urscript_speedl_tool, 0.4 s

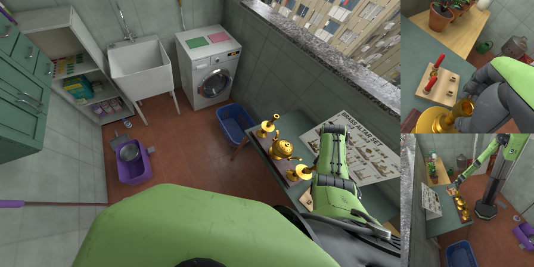R 604 679 176, 0 100 0, 40 0 -92, 24, tips 16 28 124, 25 68 125, 6 67 124, -10 41 57. Base. Camera 978, 0 88 48, 100 0 0

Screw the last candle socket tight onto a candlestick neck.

speedl(in_tool([-0.001, 0.002, 0.002, -0.02, -0.01, 0.17]), a=5)
rq_move(167)
set_thumb([0.000, -0.033, 0.006])
set_index([0.003, 0.026, 0.003])
set_middle([0.001, 0.022, 0.003])
set_ring([0.000, 0.000, 0.003])
set_base([0.000, 0.000, 0.000])
